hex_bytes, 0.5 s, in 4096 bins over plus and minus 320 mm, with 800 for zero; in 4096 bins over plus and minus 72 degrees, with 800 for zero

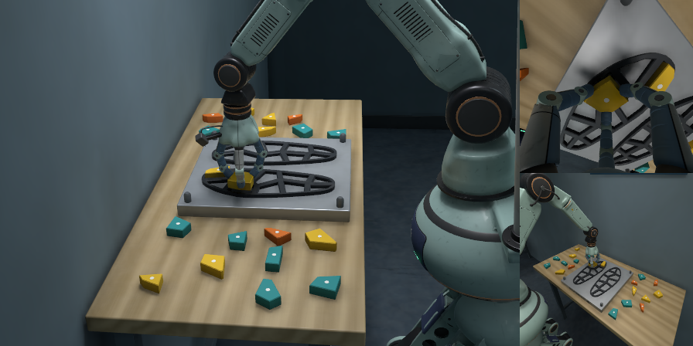R -69 717 1329, 0 100 0, 0 0 100, 43, tips 0 -29 146, 26 15 146, -26 15 146. Base. Camera 784, -2 47 88, 100 4 0

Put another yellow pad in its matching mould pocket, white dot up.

8087FB83E8057F2804CA88007728468AF86087474B86887C800800800
